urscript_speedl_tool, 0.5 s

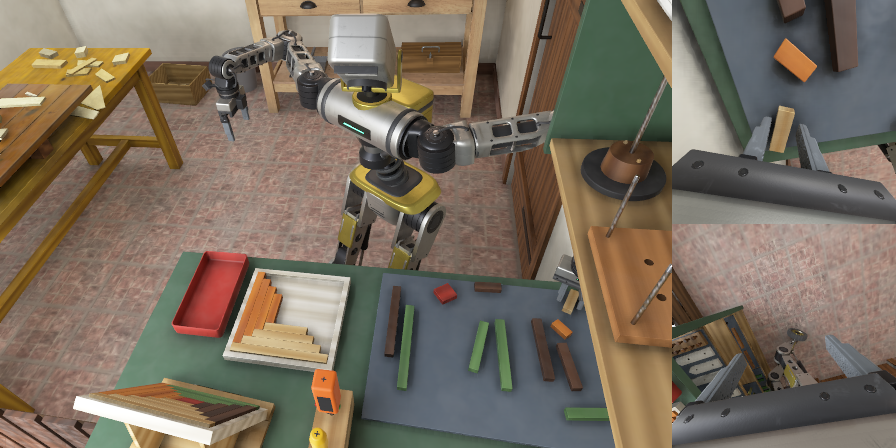R -393 874 1299, 0 100 0, 27 0 96, 110. L 493 1015 665, 0 100 0, -82 0 57, 36. Base. Camera 1049, -6 72 69, 100 8 0

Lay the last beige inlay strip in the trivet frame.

speedl(in_tool([0.000, 0.000, 0.000, 0.00, 0.00, 0.00]), a=5) # right
rq_move(0) # right
speedl(in_tool([0.002, -0.002, 0.007, 0.00, 0.00, 0.00]), a=5) # left
rq_move(228) # left
set_base([0.000, 0.000, 0.000])
